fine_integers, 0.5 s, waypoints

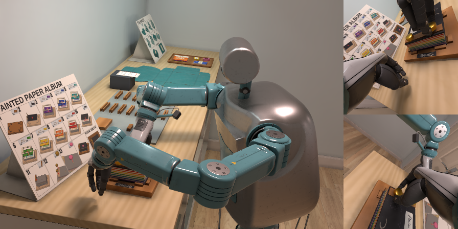R 492 115 90, 0 0 -100, 56 83 0, 11, tips 14 28 124, 16 65 125, 7 45 70. L 614 197 48, 0 0 -100, -36 93 -1, 10, tips 15 -34 125, 21 -59 125, 4 -59 125. Base. Camera 641 1315 717, -18 -92 -35, -98 16 9
49209,11460,8968,-9235,-30008,61,1120,1434,2844,12442,1553,6466,12515,653,4463,6997,61428,19731,4789,-5739,30867,-77,990,1529,-3447,12468,2097,-5932,12506,358,-5942,12517,0,0,0

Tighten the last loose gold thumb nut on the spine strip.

49200,11442,8986,-9250,-30005,73,690,-118,3242,12428,3028,6116,12467,650,4462,7007,61422,19726,4793,-5739,30867,-77,1004,1512,-3297,12409,2095,-6039,12517,451,-6029,12540,-10,-26,1
